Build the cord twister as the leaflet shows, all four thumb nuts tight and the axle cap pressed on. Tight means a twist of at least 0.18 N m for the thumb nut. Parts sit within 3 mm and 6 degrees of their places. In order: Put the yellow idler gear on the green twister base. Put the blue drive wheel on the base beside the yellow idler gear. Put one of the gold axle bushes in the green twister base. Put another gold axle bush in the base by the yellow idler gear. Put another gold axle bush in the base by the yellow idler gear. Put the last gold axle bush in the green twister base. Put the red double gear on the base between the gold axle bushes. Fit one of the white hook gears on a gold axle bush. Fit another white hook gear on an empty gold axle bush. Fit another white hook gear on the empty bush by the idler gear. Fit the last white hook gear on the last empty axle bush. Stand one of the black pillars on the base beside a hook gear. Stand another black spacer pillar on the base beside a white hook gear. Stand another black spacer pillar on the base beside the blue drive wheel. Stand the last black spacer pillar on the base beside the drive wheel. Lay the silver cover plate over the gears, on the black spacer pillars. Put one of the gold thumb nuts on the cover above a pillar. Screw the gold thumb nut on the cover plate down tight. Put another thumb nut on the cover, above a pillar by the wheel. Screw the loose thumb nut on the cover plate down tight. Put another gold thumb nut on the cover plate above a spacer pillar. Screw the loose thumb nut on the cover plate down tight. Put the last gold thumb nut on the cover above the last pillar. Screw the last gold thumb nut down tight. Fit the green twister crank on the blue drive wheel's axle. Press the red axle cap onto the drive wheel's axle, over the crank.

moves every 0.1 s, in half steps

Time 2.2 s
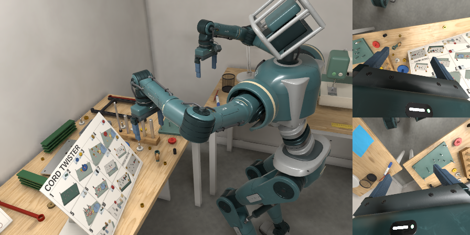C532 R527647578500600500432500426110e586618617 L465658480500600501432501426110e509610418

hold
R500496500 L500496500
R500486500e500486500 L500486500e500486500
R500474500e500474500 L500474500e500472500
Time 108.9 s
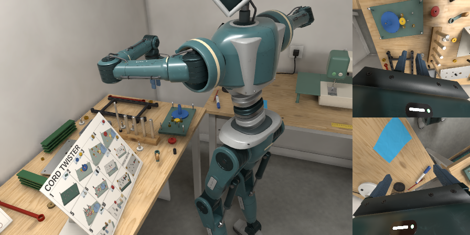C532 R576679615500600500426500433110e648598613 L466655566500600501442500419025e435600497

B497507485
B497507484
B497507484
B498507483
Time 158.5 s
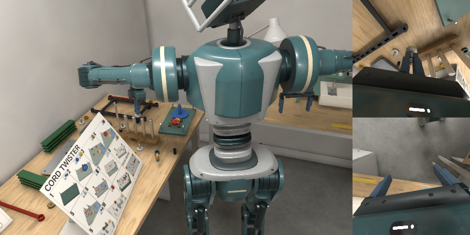C532 R620679531500600500400500497110e674599483 L441686562483598494539501408009e413607503

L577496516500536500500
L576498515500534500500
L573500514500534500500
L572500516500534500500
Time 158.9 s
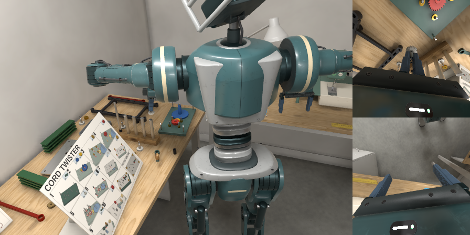C532 R620679531500600500400500497110e674599483 L457686565482598499513501401009e418610511

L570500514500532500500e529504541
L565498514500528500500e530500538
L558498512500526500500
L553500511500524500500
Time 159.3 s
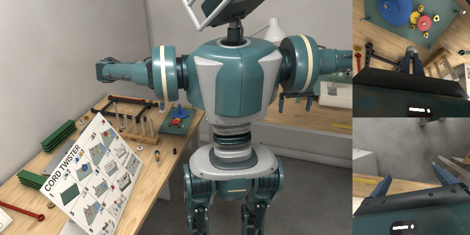C532 R620679531500600500400500497110e674598483 L471685568482598502492501400009e425611520

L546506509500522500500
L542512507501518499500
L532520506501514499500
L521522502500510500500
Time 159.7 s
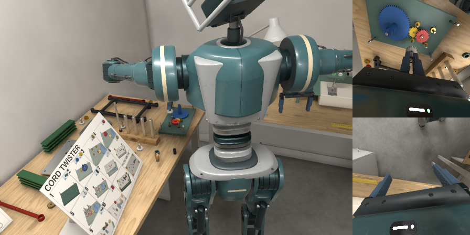C532 R620679531500600500400500497110e674598483 L480689570483598505479501402009e430613524

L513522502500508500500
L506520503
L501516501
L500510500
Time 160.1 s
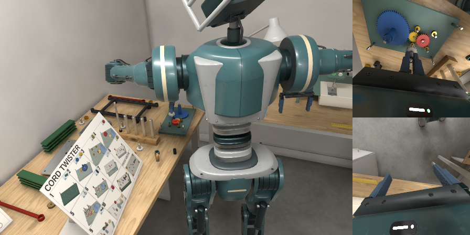C532 R620679531500600500400500497110e674598483 L481693570483598505477501403009e432616525

hold
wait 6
L500502500
L500504497
L500506497500498500500
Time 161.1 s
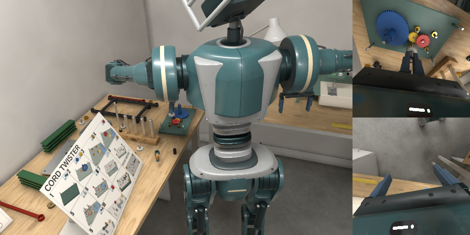C532 R620679531500600500400500497110e674598483 L481693570483598505477501403009e432616525

L499506499
L499504501
L499504501
L501506501
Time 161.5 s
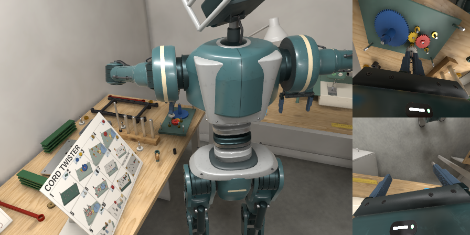C532 R620679531500600500400500497110e674598483 L480694570483598505478501403009e432617525

L501508501
L500508500
L500500500
hold
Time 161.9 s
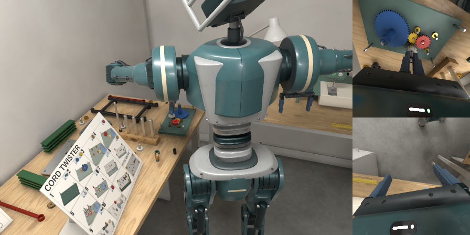C532 R620679530500600500400500497110e674598483 L481695570483598505478501403009e432617525

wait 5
L500504500
L500506500
L500508500
hold
hold
L497506500
L499506501
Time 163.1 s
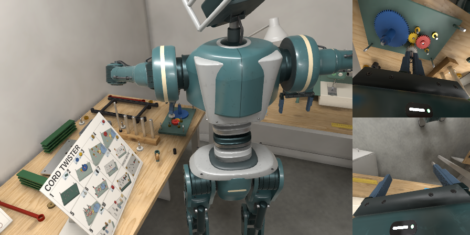C532 R620679530500600500400500497110e674598483 L481695570483598505478501403009e432617525

L501506501
hold
L501506499
L500506497
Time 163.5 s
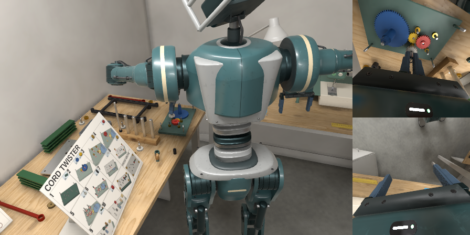C532 R620679530500600500400500497110e674598483 L481695570482598505478501403009e432617525

hold
L499506496
L496506496
hold
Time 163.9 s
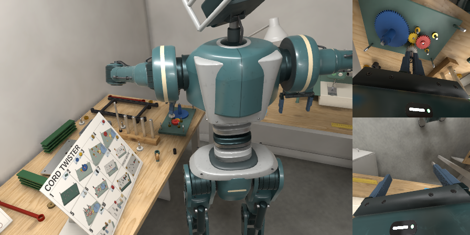C532 R620679531500600500400500497110e674598483 L481695570483598506477502403009e432617525

L496506498
L496508498
L496508501
L496508501499500501500
